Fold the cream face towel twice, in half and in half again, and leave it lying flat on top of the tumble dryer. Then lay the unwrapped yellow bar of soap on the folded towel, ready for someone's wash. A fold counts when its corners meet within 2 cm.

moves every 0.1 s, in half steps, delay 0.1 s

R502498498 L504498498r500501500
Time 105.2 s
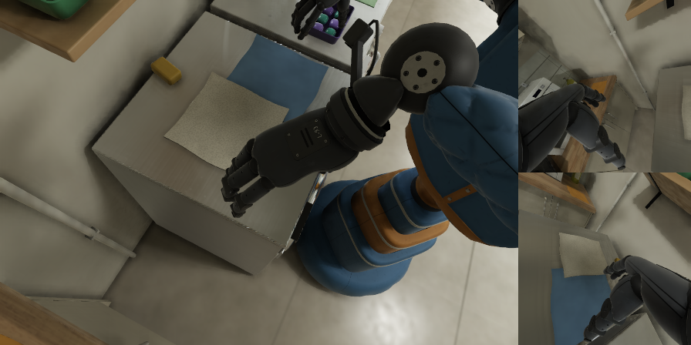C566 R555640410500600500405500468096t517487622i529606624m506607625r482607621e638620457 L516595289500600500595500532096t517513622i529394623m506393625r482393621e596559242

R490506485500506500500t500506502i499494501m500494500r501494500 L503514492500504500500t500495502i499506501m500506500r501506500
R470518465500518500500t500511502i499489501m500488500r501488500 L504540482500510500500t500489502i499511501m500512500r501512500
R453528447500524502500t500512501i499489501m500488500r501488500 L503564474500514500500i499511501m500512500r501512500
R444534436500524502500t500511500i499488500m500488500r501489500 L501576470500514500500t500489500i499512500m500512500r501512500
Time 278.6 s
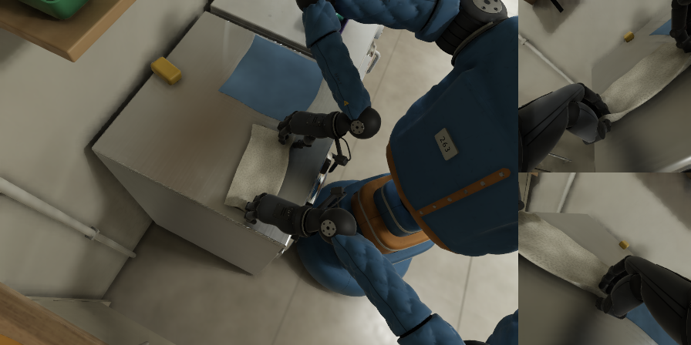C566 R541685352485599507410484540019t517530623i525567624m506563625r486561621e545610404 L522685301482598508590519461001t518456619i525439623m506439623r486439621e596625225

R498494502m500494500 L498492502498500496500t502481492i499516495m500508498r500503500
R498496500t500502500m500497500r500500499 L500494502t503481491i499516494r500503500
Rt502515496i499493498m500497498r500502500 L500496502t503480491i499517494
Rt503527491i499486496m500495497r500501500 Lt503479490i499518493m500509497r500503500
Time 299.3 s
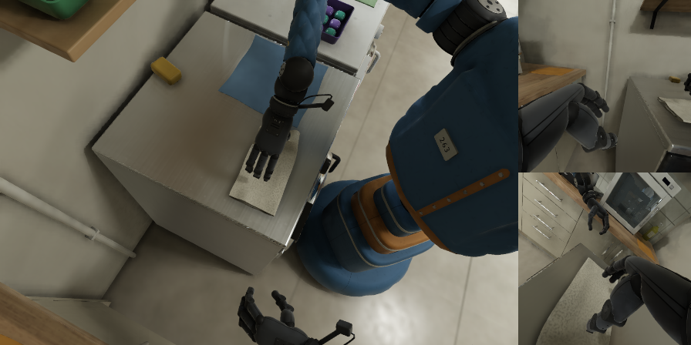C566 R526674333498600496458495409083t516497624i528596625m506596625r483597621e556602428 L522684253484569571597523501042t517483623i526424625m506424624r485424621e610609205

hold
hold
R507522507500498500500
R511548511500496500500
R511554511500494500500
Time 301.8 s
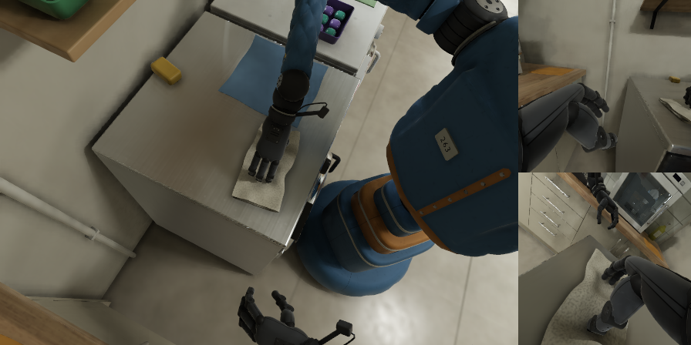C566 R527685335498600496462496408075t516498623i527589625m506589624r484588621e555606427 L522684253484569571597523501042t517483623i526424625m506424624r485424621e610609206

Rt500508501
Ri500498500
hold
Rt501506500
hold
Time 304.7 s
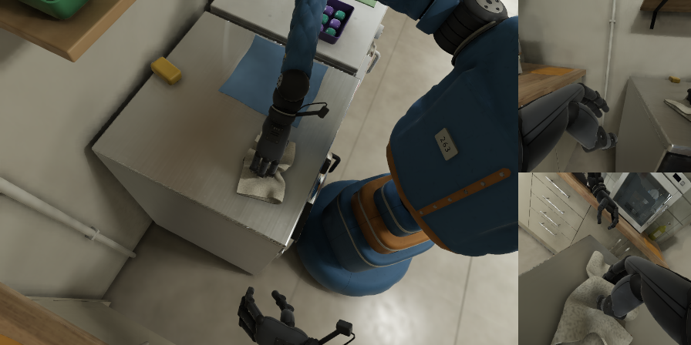C566 R527685335498600496462495408010t518542618i525567623m506571623r485574621e555606428 L522684253484569571597523501042t517483623i526424625m506424624r485424621e610609206

Rt500503500i499493499m500494500r501493500
Rt500498502i500496500m500497501r501494500
Rt500497502
Rt499495502i500498500
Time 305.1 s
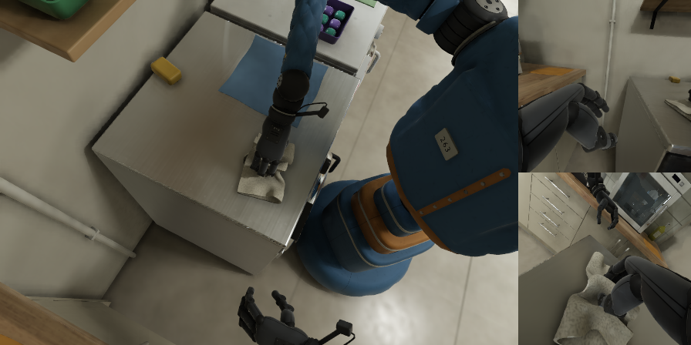C566 R527685335498600496462495408011t518539620i525566624m506568624r486566621e555606428 L522684253484569571597523501042t517483623i526424625m506424624r485424621e610609206

Rt499489504i500500501m500499501r500501500
Rt499488503m500498501r500501500
Rt499493502r500498500
Rt500501500i500498500m500499500r500495500
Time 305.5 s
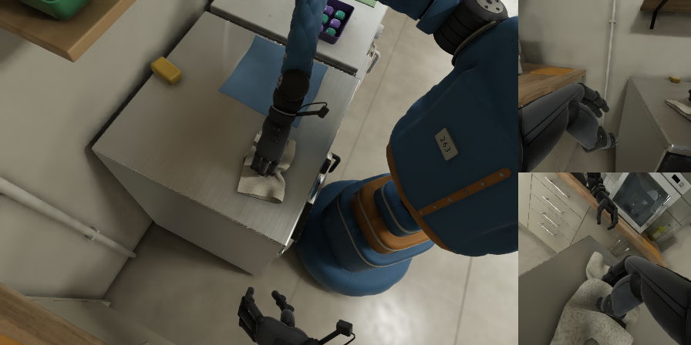C566 R527685334498600495462495408018t517532623i525566625m506567625r486567621e555606428 L522684253483569571597523501042t517483623i526424625m506424624r485424621e610609206

Rt501513497i499493498m500497498
Rt502521493i499488496m500494497r500497500
Rt502523491i499487495m500493497r500498500
Rt503524489i499485495m500493498r500498500
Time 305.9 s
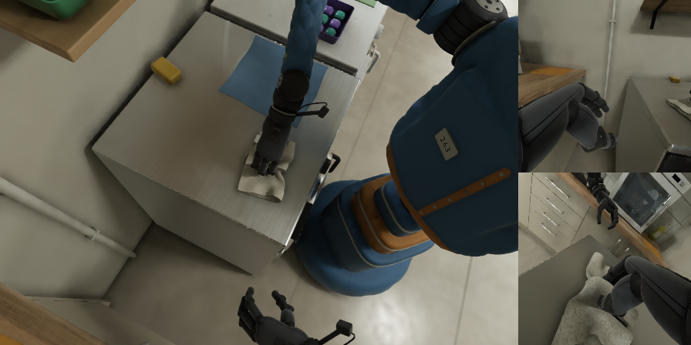C566 R527685335498600496462495408008t517538622i525562624m506564623r486562621e555606428 L522684253484569571597523501042t517483623i526424625m506424624r485424621e610609206

Rt503524488i499485495m500493498
Rt503524488r500498500
Rt503525488i499485494m500493498r500498500
Ri499484494m500492498
Rr500498500
Rr500497500
Rt504526487i499484494m500492497
hold
Rr500498499
hold
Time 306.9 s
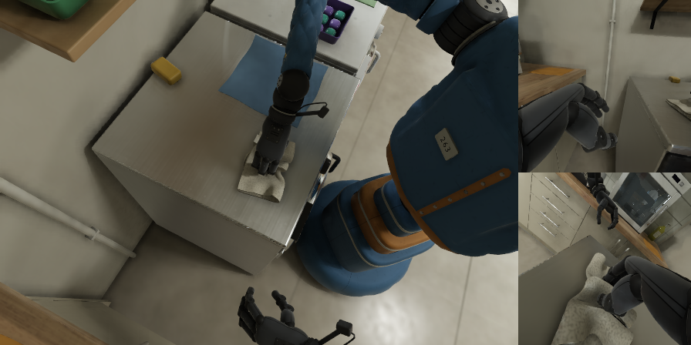C566 R527685335498600496462495408005t517540621i525561624m506562623r486559622e555606428 L522684253484569571597523501042t517483623i526424625m506424624r485424621e610609206

hold
R504484502
R504464502500500500500
R502448498i499484494
R502442498498500500500
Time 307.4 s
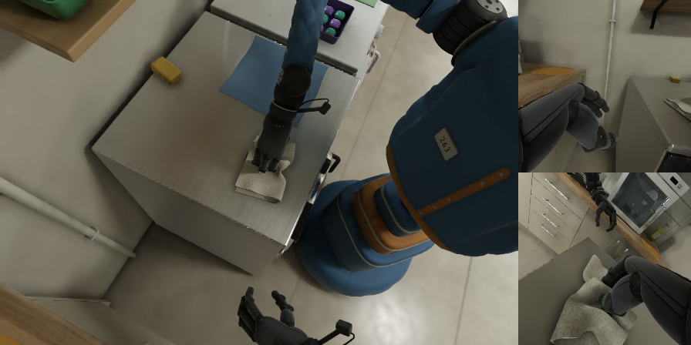C566 R527681335498600495462495408005t517540621i525561623m506562623r486559621e556605429 L522684253484569571597522501042t517483623i526424625m506424624r485424621e610609206

R502440498
R500440496m500492497
R499442494e502472500
R501444494498500502500e502474498
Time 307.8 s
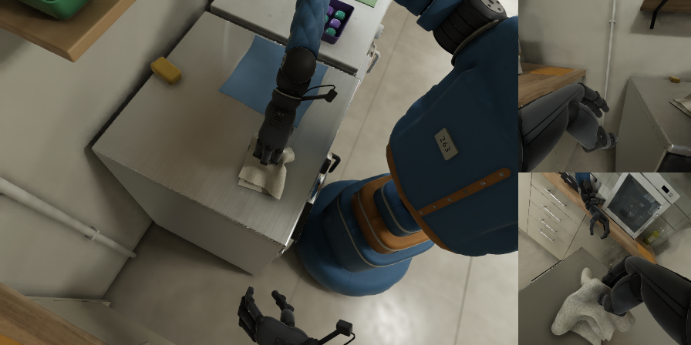C566 R527667334498600494462494408005t517540621i525561624m506562623r486558621e558598431 L522684253484569571597523501042t517483623i526424625m506424624r485424621e610609206

R501448494
R499454494
R500472496
R502490498
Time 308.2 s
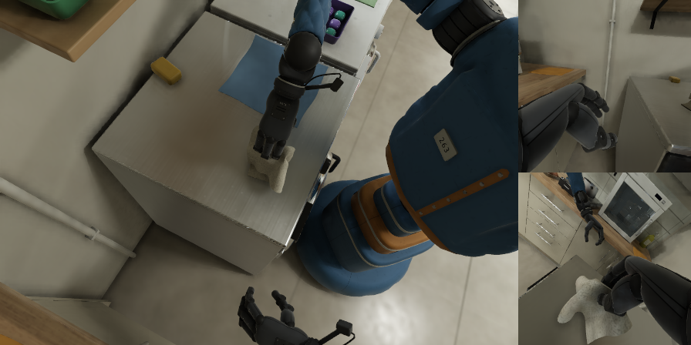C566 R526658333497600494462493408005t517540621i525561624m506562623r486558621e558595431 L522684253484569571597523501042t517483623i526424625m506424624r485424621e610609205

hold
hold
hold
hold
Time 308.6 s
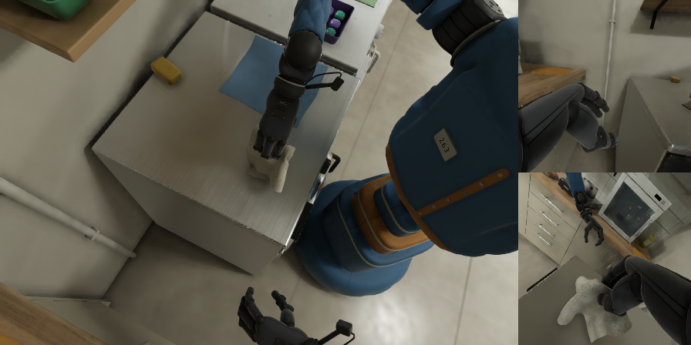C566 R526658333497600494462493408005t517540621i525561624m506562623r486558621e558595431 L522684253484569571597523501042t517483623i526424625m506424624r485424621e610609205

hold
hold
hold
hold
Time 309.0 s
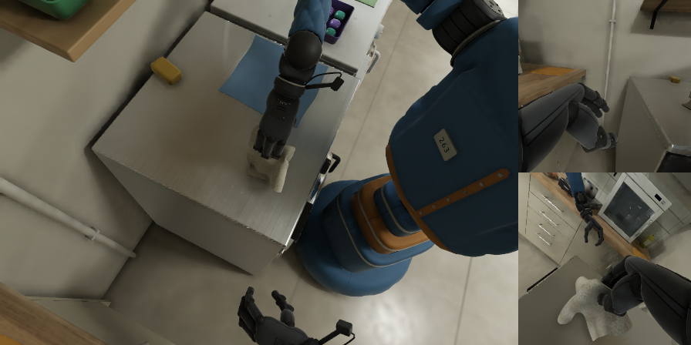C566 R526658333497600494462493408005t517540621i525561624m506562623r486558621e558595431 L522684253484569571597523501042t517483623i526424625m506424624r485424621e610609205

hold
hold
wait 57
R502494498500514500500
R503490494500530500500
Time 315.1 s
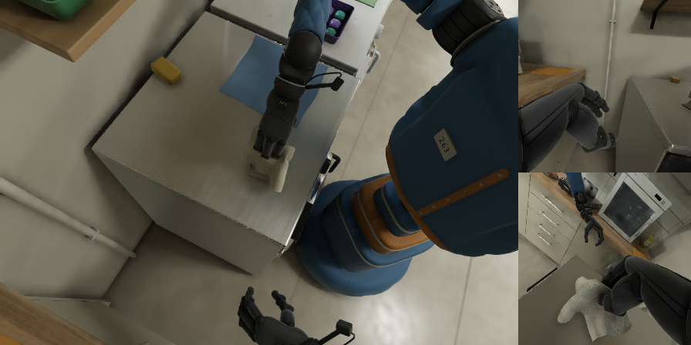C566 R526658333497600494461493408005t517540621i525561624m506562623r486558621e558595431 L522684253484569571597523501042t517483623i526424625m506424624r485424621e610609205

R503486492500536500500
R503486490500536500500i499484494
R503486490500536500500
R503488490500536500500m500491497r500499500e486488476
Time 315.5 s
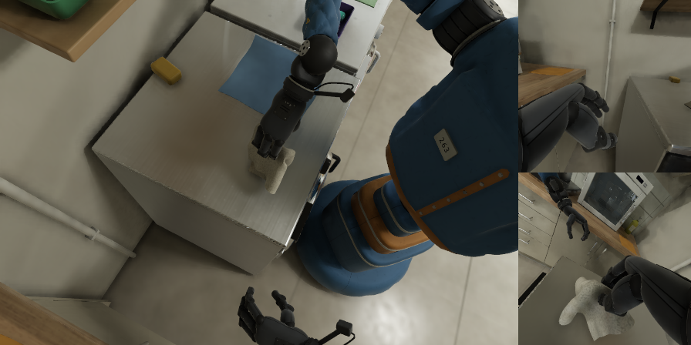C566 R526656331496600495438493422005t516540621i525560624m506562623r486558621e557594429 L522684253484569571597523501042t517483623i526424625m506424624r485424621e610609205

R503488488500536500500e483484466
R503488488500536500500i499484494
R505490486500536500500
R505492488500536500500
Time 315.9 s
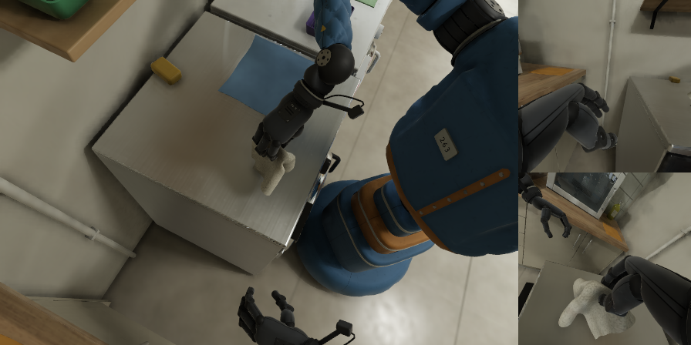C566 R527654328494600496417493444004t514540621i525559624m506563624r486559622e553591422 L522684253484569571597523501042t517483623i526424625m506424624r485424621e610609206

R503490488500536500500t506527488r500498499
R505492486500536500500
R505492486500536500500t507527487i499484494m500490497
R505494486500536500500t507527487r500497500e484488446
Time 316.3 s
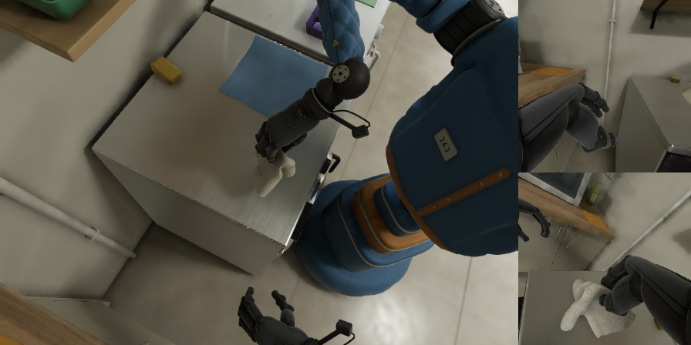C566 R527652325494600497405493469004t513540622i525559624m506563624r486559621e550589412 L522684253484569571597523501042t517483623i526424625m506424624r485424621e610609206

R505494486500536500500m500489496e486486444
R505494486500536500500t508528486i499483493e488486442
R505494486500536498500m500489496e488496444
R503494488502536498500e490496447
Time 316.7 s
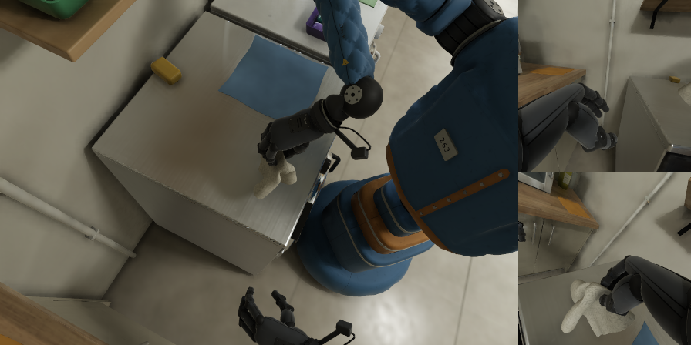C566 R528652322494600499400494496004t512540622i525558624m506563625r486559622e547587401 L522684253484569571597522501042t517483623i526424625m506424624r485424621e610609206

R505496488502536500500e492496443
R505498486500536500500
R505496486500536500500
R505496488500536500500r500496499
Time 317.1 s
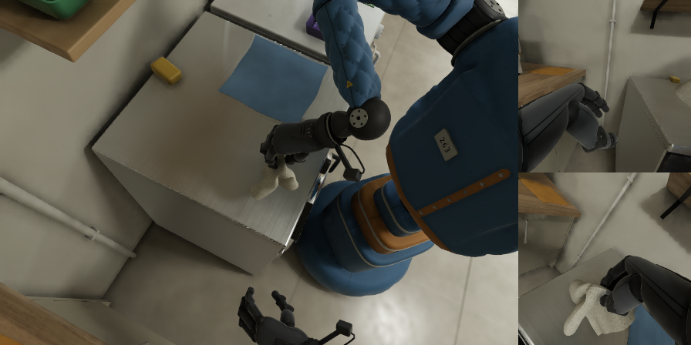C566 R528651320494600501402494520004t511540622i524558624m506563625r486559622e546586392 L522685253484569571597523501042t517483623i526424625m506424624r485424621e610609206

R505496488500536500500
R505498492500532500500m500488495e503494452
R504498496500520500500r501492497e505486468
R502496500
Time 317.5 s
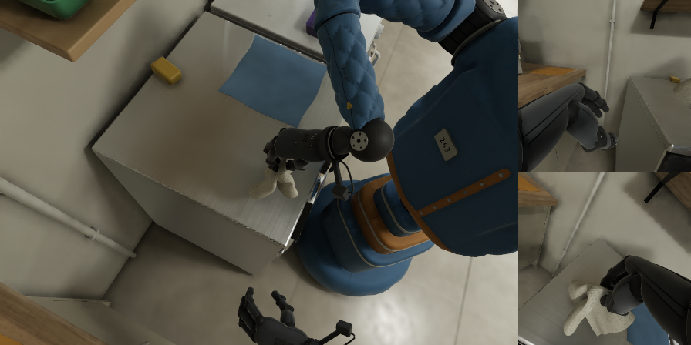C566 R529651318495600502410494543003t510540622i524557624m506563625r486558623e545586382 L522684253484569571597523501042t517483623i526424625m506424624r485424621e610609206

Rr501494497
R500496502500500500500
hold
Rr500494498
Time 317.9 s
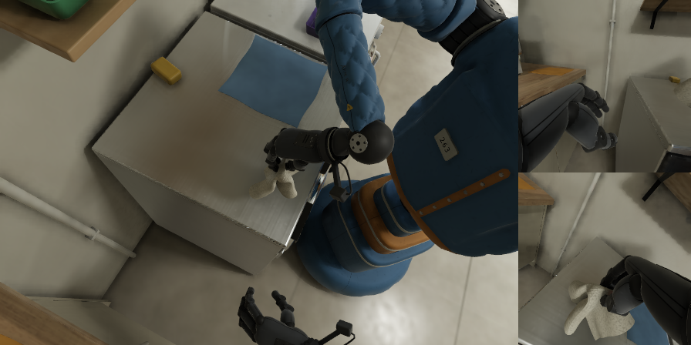C566 R529651317495600502410495544004t510540622i524557624m506563625r487556621e546585380 L522684253484569571597523501042t517483623i526424625m506424624r485424621e610609206

hold
hold
Rr500495498
Rr500496498
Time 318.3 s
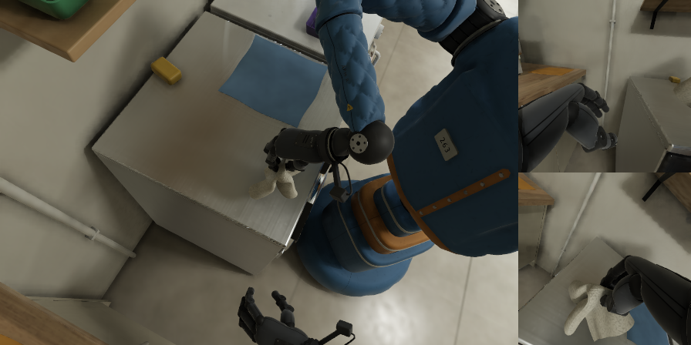C566 R529651317495600502410495544004t510540622i524557624m506563625r487556622e546585380 L522684253484569571597523501042t517483623i526424625m506424624r485424621e610609206

hold
hold
Rr500494498
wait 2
Rr500496498
